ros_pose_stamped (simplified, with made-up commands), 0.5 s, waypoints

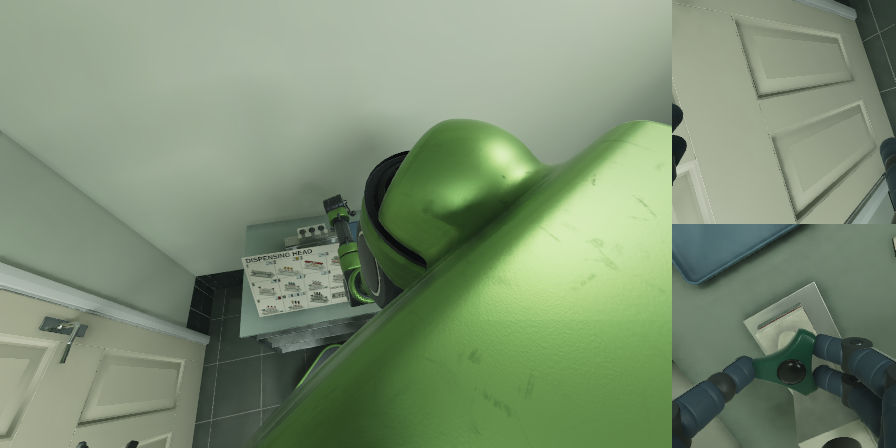R 455 -550 122, 1 2 -100, -47 88 1, 36, tips 0 -27 145, 12 26 146, -12 26 146. L 428 422 208, 68 18 -71, -68 -18 -71, 126, tips 0 75 145, 12 -74 147, -12 -74 147. Base. Head -52 55. Camera 78 -58 1014, 35 -45 -82, -79 -61 0
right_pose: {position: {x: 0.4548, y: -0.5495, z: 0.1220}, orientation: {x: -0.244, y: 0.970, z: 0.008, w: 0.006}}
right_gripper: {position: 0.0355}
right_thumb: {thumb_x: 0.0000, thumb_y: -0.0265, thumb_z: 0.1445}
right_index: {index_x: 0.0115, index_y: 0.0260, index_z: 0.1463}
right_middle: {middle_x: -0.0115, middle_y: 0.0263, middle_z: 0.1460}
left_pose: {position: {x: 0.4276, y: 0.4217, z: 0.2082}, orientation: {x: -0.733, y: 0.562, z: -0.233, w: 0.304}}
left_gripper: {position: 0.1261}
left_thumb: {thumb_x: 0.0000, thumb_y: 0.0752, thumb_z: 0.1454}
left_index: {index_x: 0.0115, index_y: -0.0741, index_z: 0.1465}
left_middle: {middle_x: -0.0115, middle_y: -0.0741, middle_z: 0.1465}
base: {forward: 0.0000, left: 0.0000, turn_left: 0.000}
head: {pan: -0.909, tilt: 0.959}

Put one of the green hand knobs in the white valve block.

right_pose: {position: {x: 0.4532, y: -0.5505, z: 0.1212}, orientation: {x: -0.065, y: 0.998, z: 0.007, w: 0.007}}
right_gripper: {position: 0.0211}
right_thumb: {thumb_x: 0.0000, thumb_y: -0.0012, thumb_z: 0.1348}
right_index: {index_x: 0.0115, index_y: 0.0036, index_z: 0.1387}
right_middle: {middle_x: -0.0115, middle_y: 0.0049, middle_z: 0.1384}
left_pose: {position: {x: 0.4273, y: 0.4219, z: 0.2081}, orientation: {x: -0.733, y: 0.562, z: -0.233, w: 0.304}}
head: {pan: -0.907, tilt: 0.959}
